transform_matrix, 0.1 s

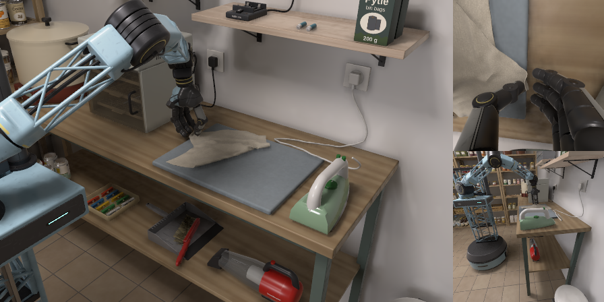R 32 805 903, 9 8 -99, -100 2 -9, 15, tips 0 -20 176, 30 16 178, 0 19 178, -30 15 178. Camera 965 -274 1631, -51 70 -50, 81 59 0
matrix: -0.009 -0.996 0.088 0.032 -0.997 0.016 0.075 0.805 -0.076 -0.087 -0.993 0.903; gripper: 0.015; thumb: 0.000 -0.020 0.176; index: 0.030 0.016 0.178; middle: 0.000 0.019 0.178; ring: -0.030 0.015 0.178

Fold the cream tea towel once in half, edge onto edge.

matrix: -0.009 -0.996 0.091 0.036 -0.997 0.016 0.075 0.805 -0.076 -0.090 -0.993 0.902; gripper: 0.008; thumb: 0.000 -0.016 0.176; index: 0.030 0.011 0.178; middle: 0.000 0.015 0.178; ring: -0.030 0.010 0.178
